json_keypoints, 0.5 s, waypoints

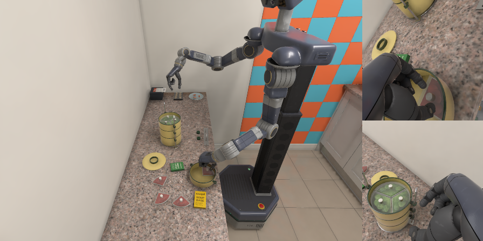R 564 -119 320, -20 42 -88, 90 44 0, 22, tips 15 21 124, 15 72 125, 7 43 74, -10 40 66, -21 39 60. L 378 308 52, 1 0 -100, -79 62 -1, 15, tips 15 -26 124, 15 -68 126, 6 -43 74, -10 -40 66, -21 -39 60. Base. Camera 474 1012 872, 4 -81 -58, -100 -3 -3
{"right": {"points": [587.9, -170.2, 426.5, 545.0, -128.5, 320.4, 582.6, -110.3, 320.5], "thumb": [14.6, 21.1, 124.1], "index": [15.3, 72.5, 125.2], "middle": [6.5, 43.3, 74.0], "ring": [-10.1, 40.3, 66.2], "little": [-21.3, 39.1, 59.6]}, "left": {"points": [376.8, 308.1, 171.6, 363.9, 318.6, 51.5, 391.4, 297.1, 51.7], "thumb": [15.1, -25.6, 124.3], "index": [15.3, -67.8, 125.7], "middle": [6.2, -43.2, 74.1], "ring": [-10.0, -40.4, 65.8], "little": [-21.0, -39.0, 59.5]}, "base": [0.0, 0.0, 0.000]}

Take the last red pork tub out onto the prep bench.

{"right": {"points": [587.9, -170.3, 426.4, 545.0, -128.6, 320.3, 582.7, -110.3, 320.5], "thumb": [14.8, 21.0, 124.2], "index": [15.2, 72.3, 125.2], "middle": [6.4, 43.4, 73.5], "ring": [-10.1, 40.4, 65.7], "little": [-20.9, 39.2, 58.9]}, "left": {"points": [376.1, 310.1, 159.8, 362.2, 320.1, 39.8, 388.9, 299.3, 39.8], "thumb": [15.2, -26.6, 124.3], "index": [15.2, -66.5, 125.7], "middle": [6.6, -43.2, 74.2], "ring": [-10.0, -40.5, 65.9], "little": [-20.8, -39.0, 59.2]}, "base": [0.1, 0.1, 0.000]}
